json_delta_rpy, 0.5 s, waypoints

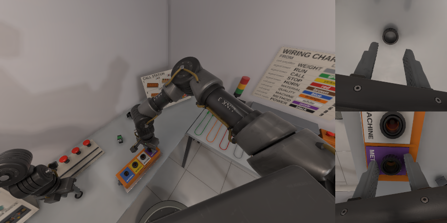R 456 -15 828, 0 0 -100, 67 74 0, 40. L 355 369 821, 0 0 -100, -4 -100 0, 40. Base. Camera 128 -23 1454, 67 -21 -71, -29 -96 0

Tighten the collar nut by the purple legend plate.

{"right": {"position": {"x": 0.1, "y": 0.2, "z": -0.1}, "grip": 0.00}, "left": {"position": {"x": 0.0, "y": -0.3, "z": -0.1}}}
